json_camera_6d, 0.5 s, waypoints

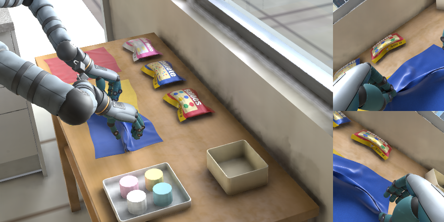R -120 65 1609, 6 79 62, 94 -25 23, 31, tips 14 23 124, 22 70 127, 4 68 125, -12 70 121, -28 70 110. L -174 -28 1746, 13 90 42, -94 25 -23, 0, tips 12 -45 123, 22 -46 124, 3 -49 125, -12 -47 122, -28 -49 110. Camera 940, -6 -85 -52
{"right": {"position": [-0.120, 0.065, 1.609], "rotation": [-0.337, -0.565, 0.754, 0.940, -0.254, 0.230], "gripper": 0.031, "thumb": [0.014, 0.023, 0.124], "index": [0.022, 0.070, 0.127], "middle": [0.004, 0.068, 0.125], "ring": [-0.012, 0.070, 0.121], "little": [-0.028, 0.070, 0.110]}, "left": {"position": [-0.174, -0.028, 1.746], "rotation": [0.306, 0.370, -0.877, -0.943, 0.246, -0.225], "gripper": 0.000, "thumb": [0.012, -0.045, 0.123], "index": [0.022, -0.046, 0.124], "middle": [0.003, -0.049, 0.125], "ring": [-0.012, -0.047, 0.122], "little": [-0.028, -0.049, 0.110]}}

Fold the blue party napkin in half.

{"right": {"position": [-0.118, 0.085, 1.624], "rotation": [-0.345, -0.562, 0.752, 0.937, -0.257, 0.238], "gripper": 0.033, "thumb": [0.015, 0.023, 0.125], "index": [0.022, 0.071, 0.125], "middle": [0.004, 0.070, 0.125], "ring": [-0.012, 0.071, 0.121], "little": [-0.028, 0.073, 0.110]}, "left": {"position": [-0.174, -0.028, 1.746], "rotation": [0.306, 0.370, -0.877, -0.943, 0.245, -0.225], "gripper": 0.000, "thumb": [0.018, -0.070, 0.110], "index": [0.018, -0.030, 0.117], "middle": [0.004, -0.041, 0.121], "ring": [-0.012, -0.047, 0.122], "little": [-0.028, -0.050, 0.109]}}
